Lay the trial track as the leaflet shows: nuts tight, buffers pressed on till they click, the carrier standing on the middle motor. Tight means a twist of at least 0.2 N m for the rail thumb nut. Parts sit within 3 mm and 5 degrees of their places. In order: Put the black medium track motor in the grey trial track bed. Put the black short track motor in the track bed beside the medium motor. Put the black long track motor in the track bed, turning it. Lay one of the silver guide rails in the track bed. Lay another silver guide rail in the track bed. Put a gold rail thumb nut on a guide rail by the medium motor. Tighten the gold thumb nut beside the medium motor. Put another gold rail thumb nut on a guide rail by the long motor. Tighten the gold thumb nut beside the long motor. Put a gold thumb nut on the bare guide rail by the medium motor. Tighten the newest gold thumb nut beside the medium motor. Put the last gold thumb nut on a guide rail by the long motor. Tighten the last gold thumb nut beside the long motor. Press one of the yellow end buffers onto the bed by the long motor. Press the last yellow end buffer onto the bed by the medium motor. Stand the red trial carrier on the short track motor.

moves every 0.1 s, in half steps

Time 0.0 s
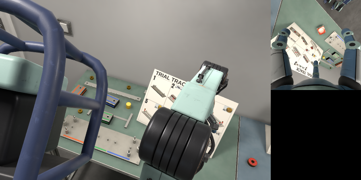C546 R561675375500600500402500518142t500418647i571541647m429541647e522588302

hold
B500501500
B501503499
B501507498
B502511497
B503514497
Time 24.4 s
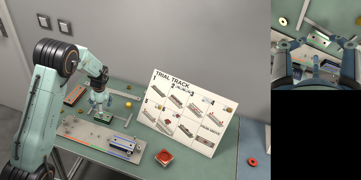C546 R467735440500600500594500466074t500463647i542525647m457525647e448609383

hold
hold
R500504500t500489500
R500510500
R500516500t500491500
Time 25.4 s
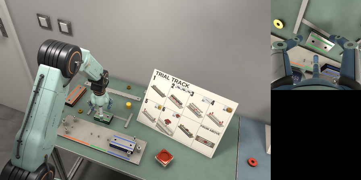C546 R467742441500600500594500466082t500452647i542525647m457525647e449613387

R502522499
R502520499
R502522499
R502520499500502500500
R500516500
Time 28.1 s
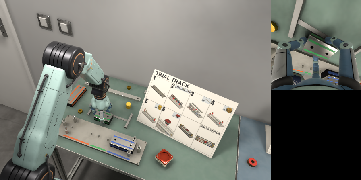C546 R467749441500600500594500466059t500464647i532518646m464520647e450617391

Rt500526490i470483486m532482487
Rt500524491i470485486
Rt500522492
R500498500
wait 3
Ri470486487m531485487
hold
hold
R500490500
R500480500
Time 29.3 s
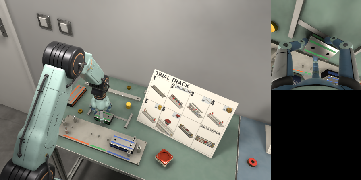C546 R467748441500600500594500466055t500468646i531517646m465519646e450617390

R502466499i470486486m532486487
R501458497
R500452494
R501452487498500501500
R501462474t500520492i469487486
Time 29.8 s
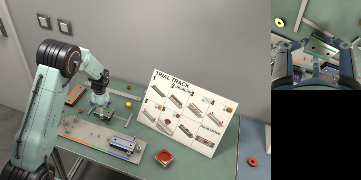C546 R468738440500600500594500466055t500468646i531517646m466519646e449610384

R501476465
R501488459
R502496456
R501498452
R501500452
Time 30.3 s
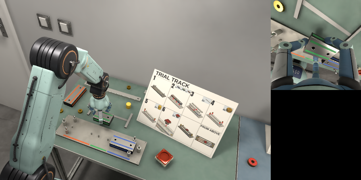C546 R468735428499600500594501466055t500468645i531517646m466519646e448605377

R502500454
R502502454498498501500i468487486m533486487
R503502454
R503502452
R502500454499500498500
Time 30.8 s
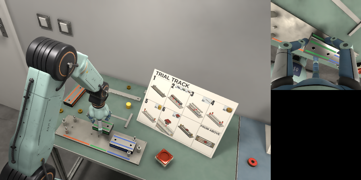C546 R469736416499600500594501466055t500469645i531518646m465520646e449601372

R500500457
R500500466
R502498478t500518493m534486486
R502498489
hold
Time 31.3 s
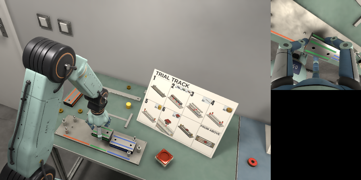C546 R469737408500600500594500466055t500469645i531518646m466520646e449599368

hold
hold
Ri467487485
hold
R500498500
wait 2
R500498500
R500500500499500498500t500517494
R500502500499502496500
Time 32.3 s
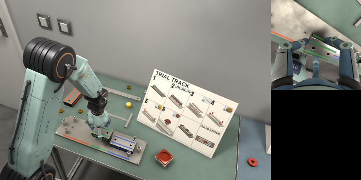C546 R469737408500600499594500466055t500469645i531518646m466520646e449600369

R500504500499502496500
R500506500500502496500
R500508500
R500508500499500498500t500516494m535487485
R502508499i466488484
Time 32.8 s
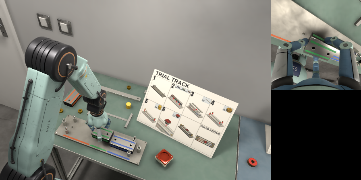C546 R469740408503600499594497465055t500469645i531518646m466520646e449601371

R502508499
R500508500i467489485m534487486
R500506500
R500506500
R500506500
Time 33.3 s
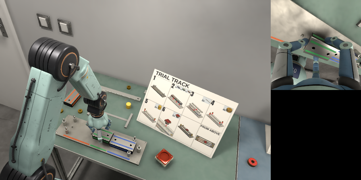C546 R469742408503600499594497465055t500469645i531518646m466520646e450602373

R498504501
R498502501
R499504498
R499504498
R500504500
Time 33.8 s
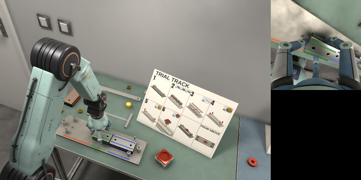C546 R469744408503600499594497465055t500469645i531518646m466520646e451603374

R500504500t500515495m534488486
R500504500
R500504500
R500504500
R500504500
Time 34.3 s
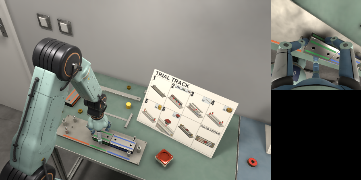C546 R469746408503600499594497465055t500469645i531518646m466520646e451604376

R502504499
R501504497
R500498500
hold
R500498500
Rt500514496i467490486m534489486
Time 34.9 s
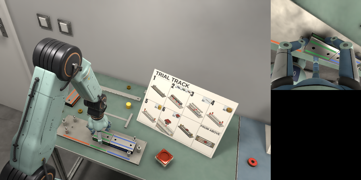C546 R469746408503600499594497465055t500469646i531518646m466520646e451604376

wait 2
Rt500493500i488498496m511497497
Rt500488499i513508501m486508500
Rt500486499i514508501
Rt500493500i514509501m486509500
R500502500t500500501i512507499m494504500
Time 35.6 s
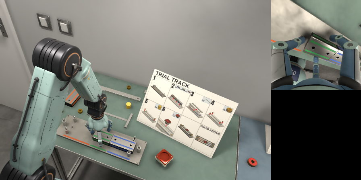C546 R469746408503600499594497465083t500459645i544527647m452528646e451604375

Rt500505502i504502499m501499500
Rt500509502i500499499m504497500
Rt500509502i497498500
Rt500501500
Rt500494499
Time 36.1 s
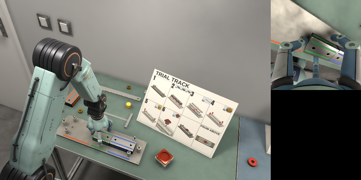C546 R469746408503600499594497465076t500466647i545527646m455526646e451605376

Rt500489498
Rt500493499
Rt500497500
R498492501t500499502
R498482501t500500503
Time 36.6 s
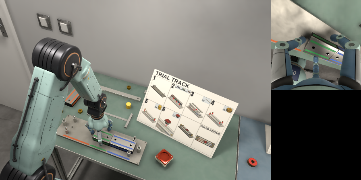C546 R469745408503600499594497465080t500460647i545527646m455526646e451604375

R500468500t500501502
R500456500t500501500
R497444503
R492440512t500500499
R481456529501500502500
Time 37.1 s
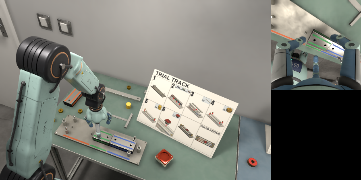C546 R468731410503600499594497465080t500461647i545527646m455526646e446597366

R472476543
R465490552499502503500
R461500554
R460504556501502502500
R460504558
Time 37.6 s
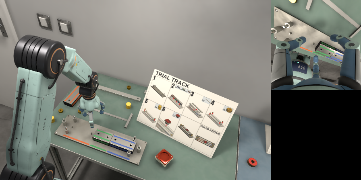C546 R458730424501600499593498464080t500461647i545527646m455526646e442599371

R460504558503502501500
R462504558
R462504558501502502500
R462502556501502502500
R463502555
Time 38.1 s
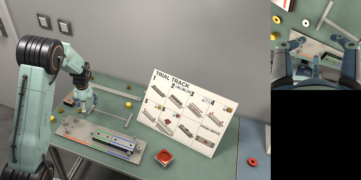C546 R447731440501600499593499462080t500461647i545527646m455526646e438605380

R465502552503502501500
R461502554
R461500554501502502500
R459500555
R459502555
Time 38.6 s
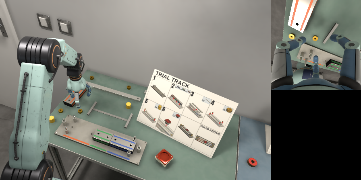C546 R436731454500600500592500461080t500461647i545527646m455526646e434611388

R460502556
R462502556
R468502549
R471502541
R480502531
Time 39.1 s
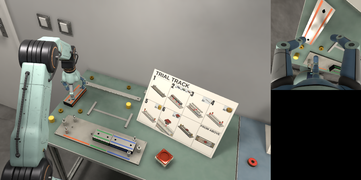C546 R427731467500600499592500461080t500461647i545527646m455526646e429619396

R486504520
R494502511
hold
hold
hold
R500504500t500482500i504502500m496502500
